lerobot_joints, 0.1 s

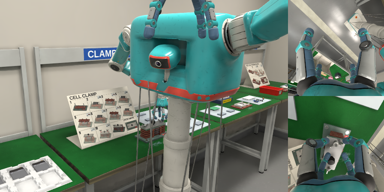R joints -17 60 -125 109 131 69 -108, -257 -351 108, 0 0 -100, 53 85 0, 48, tips 0 -31 123, 31 0 123, 0 31 123, -30 0 123. L joints 87 73 -51 97 -73 115 -42, 427 336 614, 0 0 -100, 0 -100 0, 126, tips 0 73 123, 73 0 123, 0 -73 123, -73 0 123. Torso joints 683. Base. Camera 778 636 614, -65 -72 -25, -75 67 2
{"right_j1.pos": -16.6, "right_j2.pos": 60.5, "right_j3.pos": -124.9, "right_j4.pos": 109.0, "right_j5.pos": 130.8, "right_j6.pos": 69.0, "right_j7.pos": -107.9, "right_grip.pos": 38, "right_thumb_x.pos": 0.0, "right_thumb_y.pos": -31.0, "right_thumb_z.pos": 123.3, "right_index_x.pos": 30.6, "right_index_y.pos": 0.0, "right_index_z.pos": 123.4, "right_middle_x.pos": 0.0, "right_middle_y.pos": 30.7, "right_middle_z.pos": 123.2, "right_ring_x.pos": -30.4, "right_ring_y.pos": 0.0, "right_ring_z.pos": 122.9, "left_j1.pos": 87.1, "left_j2.pos": 73.3, "left_j3.pos": -50.9, "left_j4.pos": 96.5, "left_j5.pos": -72.8, "left_j6.pos": 114.6, "left_j7.pos": -41.9, "left_grip.pos": 100, "left_thumb_x.pos": 0.0, "left_thumb_y.pos": 72.7, "left_thumb_z.pos": 123.1, "left_index_x.pos": 72.8, "left_index_y.pos": 0.0, "left_index_z.pos": 123.1, "left_middle_x.pos": 0.0, "left_middle_y.pos": -72.8, "left_middle_z.pos": 123.1, "left_ring_x.pos": -72.8, "left_ring_y.pos": 0.0, "left_ring_z.pos": 123.1, "t1.pos": 683.2, "forward.pos": 0.0, "left.pos": 0.0, "turn_left.pos": 0.0}

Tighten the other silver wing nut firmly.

{"right_j1.pos": -17.3, "right_j2.pos": 59.8, "right_j3.pos": -123.3, "right_j4.pos": 107.1, "right_j5.pos": 131.1, "right_j6.pos": 67.5, "right_j7.pos": -116.4, "right_grip.pos": 38, "right_thumb_x.pos": 0.0, "right_thumb_y.pos": -31.3, "right_thumb_z.pos": 123.5, "right_index_x.pos": 30.5, "right_index_y.pos": 0.0, "right_index_z.pos": 123.4, "right_middle_x.pos": 0.0, "right_middle_y.pos": 31.2, "right_middle_z.pos": 123.3, "right_ring_x.pos": -30.2, "right_ring_y.pos": 0.0, "right_ring_z.pos": 122.9, "left_j1.pos": 87.1, "left_j2.pos": 73.4, "left_j3.pos": -50.9, "left_j4.pos": 96.6, "left_j5.pos": -72.8, "left_j6.pos": 114.6, "left_j7.pos": -41.8, "left_grip.pos": 100, "left_thumb_x.pos": 0.0, "left_thumb_y.pos": 72.7, "left_thumb_z.pos": 123.1, "left_index_x.pos": 72.8, "left_index_y.pos": 0.0, "left_index_z.pos": 123.1, "left_middle_x.pos": 0.0, "left_middle_y.pos": -72.8, "left_middle_z.pos": 123.1, "left_ring_x.pos": -72.8, "left_ring_y.pos": 0.0, "left_ring_z.pos": 123.1, "t1.pos": 683.2, "forward.pos": 0.1, "left.pos": -0.1, "turn_left.pos": 0.0}
